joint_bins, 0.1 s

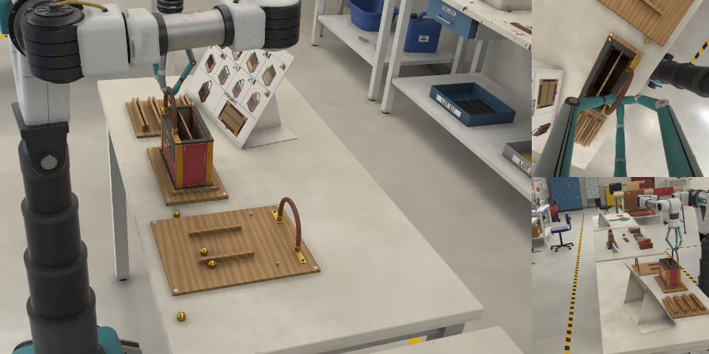R joints 93 7 -90 105 -87 88 104, 324 134 238, -2 2 -100, -99 11 2, 5, tips 0 -13 199, 5 4 197, -6 4 197. Torso joints 479. Base. Camera -138 -1256 909, 41 75 -53, 90 -43 8

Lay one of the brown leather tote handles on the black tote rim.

128 128 128 128 128 128 128 0 128 112 135 131 139 132 125 138 131 128 128 128 128
